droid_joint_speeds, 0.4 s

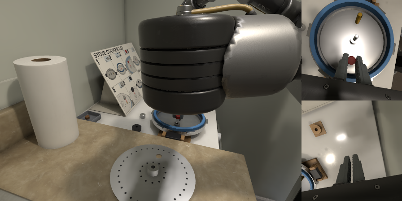R joints 120 -23 136 92 56 27 -156, 579 -257 160, 0 0 -100, 0 -100 0, 6. L joints 85 34 -91 117 -63 -4 86, 463 99 81, 4 -43 -90, -99 -10 1, 16. Torso joints 745. Base. Camera 360 645 391, 33 -84 -43, -92 -38 4

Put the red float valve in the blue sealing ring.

[0.00, 0.00, 0.00, 0.00, 0.00, 0.00, 0.00, 0.93, -0.02, 0.00, -0.01, -0.01, 0.01, -0.04, -0.03, 1.00, 0.001, 0.000, 0.000, 0.000]
